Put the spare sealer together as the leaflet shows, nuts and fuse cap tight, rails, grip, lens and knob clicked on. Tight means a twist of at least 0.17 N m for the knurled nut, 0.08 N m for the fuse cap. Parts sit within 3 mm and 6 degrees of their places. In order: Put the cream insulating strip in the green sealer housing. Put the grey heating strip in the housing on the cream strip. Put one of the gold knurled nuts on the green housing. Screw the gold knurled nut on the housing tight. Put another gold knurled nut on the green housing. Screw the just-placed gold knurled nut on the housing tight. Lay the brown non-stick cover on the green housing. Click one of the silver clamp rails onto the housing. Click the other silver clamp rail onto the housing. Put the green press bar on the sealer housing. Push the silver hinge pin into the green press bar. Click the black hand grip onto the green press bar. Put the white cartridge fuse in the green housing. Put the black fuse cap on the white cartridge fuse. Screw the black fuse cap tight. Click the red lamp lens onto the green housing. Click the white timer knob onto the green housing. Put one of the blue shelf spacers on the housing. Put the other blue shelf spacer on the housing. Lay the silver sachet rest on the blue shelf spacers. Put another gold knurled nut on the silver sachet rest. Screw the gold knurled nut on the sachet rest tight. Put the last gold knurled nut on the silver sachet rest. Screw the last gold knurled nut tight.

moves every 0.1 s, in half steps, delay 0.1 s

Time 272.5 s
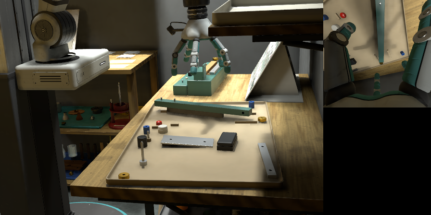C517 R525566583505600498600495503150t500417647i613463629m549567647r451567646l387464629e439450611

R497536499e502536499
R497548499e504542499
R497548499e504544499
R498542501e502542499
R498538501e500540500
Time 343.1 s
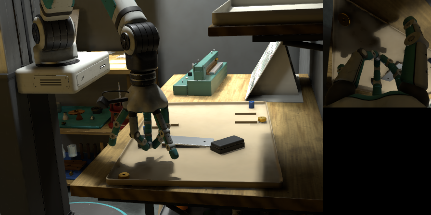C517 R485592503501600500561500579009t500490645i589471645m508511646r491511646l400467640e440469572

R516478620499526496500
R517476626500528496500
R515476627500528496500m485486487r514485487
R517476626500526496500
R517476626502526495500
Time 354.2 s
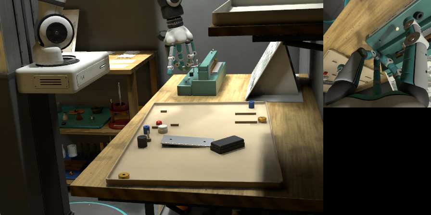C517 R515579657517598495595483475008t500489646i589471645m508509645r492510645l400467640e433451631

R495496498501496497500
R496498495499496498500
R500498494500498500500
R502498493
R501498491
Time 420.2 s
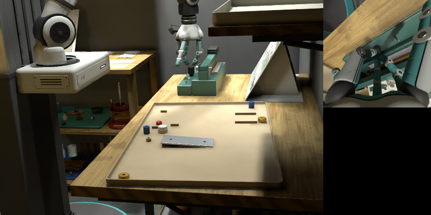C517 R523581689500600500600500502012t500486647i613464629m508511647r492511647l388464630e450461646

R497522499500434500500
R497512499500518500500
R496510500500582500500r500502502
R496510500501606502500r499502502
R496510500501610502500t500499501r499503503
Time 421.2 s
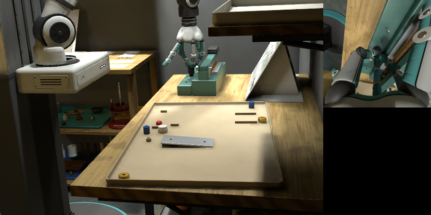C517 R523582689500600500582500443013t500486647i613464629m508511646r491512647l388464630e450461646

R499488496500396500500r500501500
R497500499500394500500r501499499
R497516499500394500500r501498498
R497524499500420500500
R499514498500500500500
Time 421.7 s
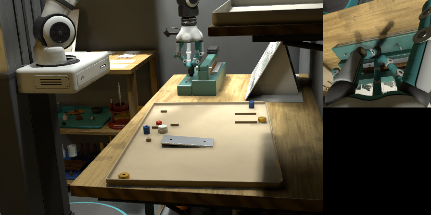C517 R523583689501600500597500526013t500486647i613464629m509511646r492512647l388464630e450461646

R497510499501574502500
R497510499501604502500
R497510499500608500500m499501501
R497510499500608500500t500501500
R497508499500608500500r500499501
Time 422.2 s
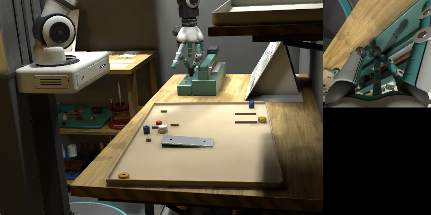C517 R523583689500600500586500449012t500486647i613464629m508511646r491512646l388464630e451462647

R497500497500554500500
R497488499500466500500t500500499
R497482499500412500500r501499500
R497484499500396500500
R497496497500394500500r500500499
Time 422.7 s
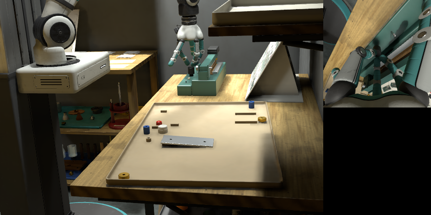C517 R523580689500600500597500475012t500486646i613464629m508512647r492511647l388464630e449461646

R497514499500394500500t500500501
R497524499500410500500
R497516499500484500500m500499499
R497510499500562500500r500503502
R497510499501600502500
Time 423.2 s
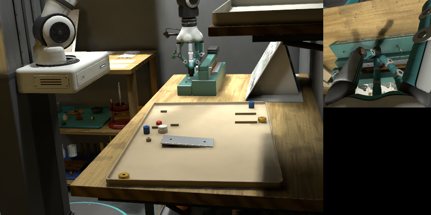C517 R523583689501600500600499510011t500486647i613464629m508512647r492509645l388464630e451462647

R497510499501608502500
R497510499500608500500r499504503
R496510500500608500500
R497504499500568500500
R497492499501484502500r498505503
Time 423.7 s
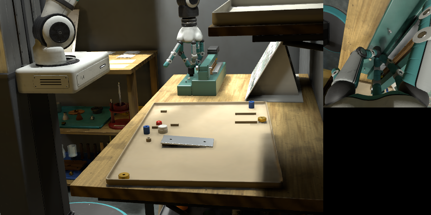C517 R523583689500600499571499429011t500486647i613464629m508511647r493510645l388464630e451462647

R497482499502422499500t500499500r498505503
R497484499502398499500
R497492499500402500500r500499499
R499498498500438500500r501498499
Rt500501500
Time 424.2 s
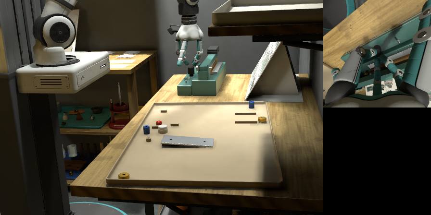C517 R523581689500600500600500496013t500485647i613464629m508511646r491513647l388464630e450461646

R497496499
Rr500499499
R497498499500500500500
hold
R497506499500476500500
R497518499500434500500
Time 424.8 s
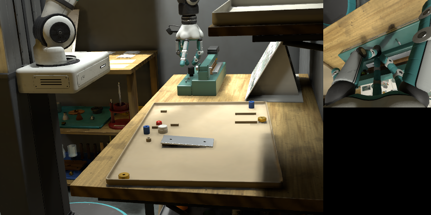C517 R523581689500600500600500500012t500486647i613464629m508511646r492511646l388464630e450461646

R497522499500438500500
R497514499500512500500
R495510498500578500500r500502502
R496510500500604500500t500499500
R496510500500608500500
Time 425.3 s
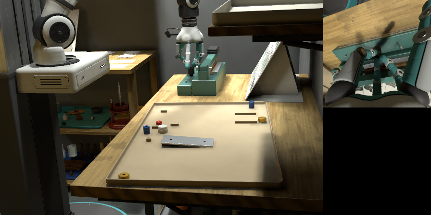C517 R523583689501600500600499504011t500487647i613464629m508511646r492510645l388464630e451462647

R496510500501608502500
R496510500501606502500
R496502500501544502500r498503503
R496488500500458500500
R496482500502410499500r497503503
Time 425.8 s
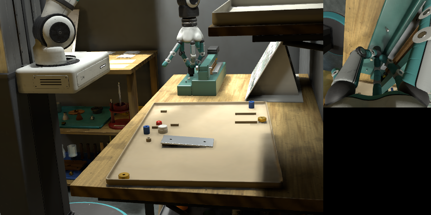C517 R523583689500600499572500430011t500486646i613464629m508511646r493511646l388464630e451462647

R497486499502396499500r499501500
R499498496500394500500r500499499
R497516499500394500500
R497524499500414500500r501499499
R497516499500492500500
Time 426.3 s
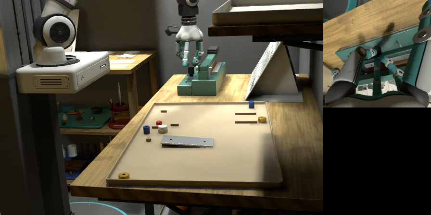C517 R523583689500600500597500524013t500486647i613464629m508511646r491512647l388464630e450462647

R495510498500568500500
R497510499501602502500t500501500
R497510499501608502500
R495510498501610502500m499501501
R496510500500610500500
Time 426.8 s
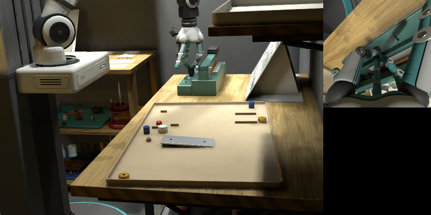C517 R523583689501600500591500459012t500486647i613464629m509511646r491511646l388464630e451462647

R496502500500560500500
R496490500501474502500r501500501
R497482497501416502500
R499484498500398500500r501499500
R497494499500394500500
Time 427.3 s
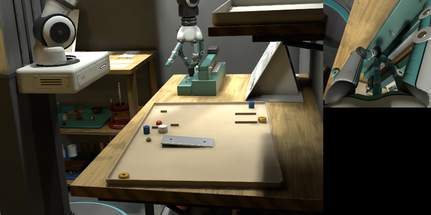C517 R523581689500600500593500463012t500487646i613464629m508512647r492512647l388464630e450461646

R497512499500394500500
R499522498500404500500r500500499
R499518498500474500500
R496512500500556500500r500502501
R496510500500598500500t500499500m500500499r500503502
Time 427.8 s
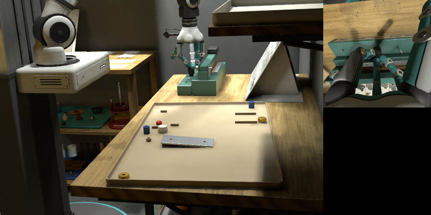C517 R523583689500600500596500527010t500487646i613464629m508512647r492509645l388464630e451462647

R496510500500608500500m501499499r500503502
R496510500501610502500r500504502
R496510500501608502500t500499501r499504503
R496504500500576500500r498504503
R496492500500494500500r498505504
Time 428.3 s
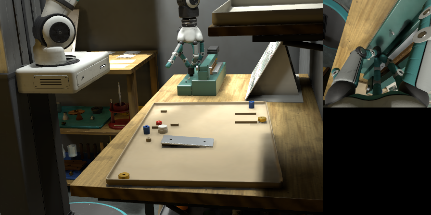C517 R523583689500600499573500432010t500487646i613464629m509511646r493510645l388464630e451462647

R496482500500424500500t500499501r497505504
R497484499502398499500m499500500r498503502
R497492499500394500500r500499499
R499508498500394500500t500501499r501497498
R499522498500396500500
